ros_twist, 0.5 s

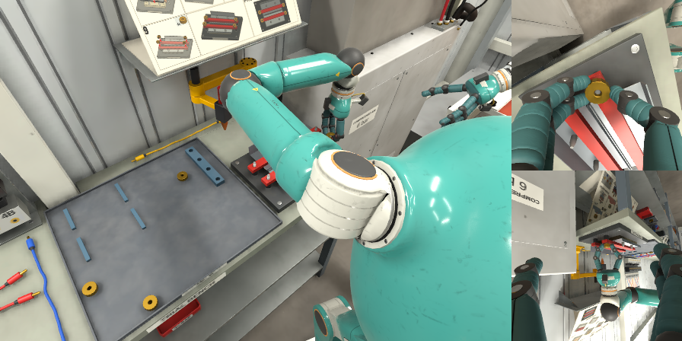R 398 -284 151, 26 79 -56, -95 31 0, 126, tips 0 -75 146, 12 74 147, -12 74 147. L 457 7 71, 0 1 -100, -99 14 0, 21, tips 0 22 145, 12 -15 147, -12 -15 146. Base. Camera -146 431 683, 64 -20 -74, -29 -96 0

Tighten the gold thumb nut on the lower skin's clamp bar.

right_twist: {linear: {x: 0.000, y: 0.000, z: 0.000}, angular: {x: 0.00, y: 0.00, z: 0.00}}
right_gripper: {position: 0.126}
right_thumb: {thumb_x: 0.000, thumb_y: 0.000, thumb_z: 0.000}
right_index: {index_x: 0.000, index_y: 0.000, index_z: 0.000}
right_middle: {middle_x: 0.000, middle_y: 0.000, middle_z: 0.000}
left_twist: {linear: {x: 0.000, y: 0.000, z: 0.001}, angular: {x: 0.00, y: 0.00, z: -1.71}}
left_gripper: {position: 0.006}
left_thumb: {thumb_x: 0.000, thumb_y: 0.000, thumb_z: 0.000}
left_index: {index_x: 0.000, index_y: 0.000, index_z: 0.000}
left_middle: {middle_x: 0.000, middle_y: 0.000, middle_z: 0.000}
cmd_vel: {linear: {x: 0.000, y: 0.000}, angular: {z: 0.000}}
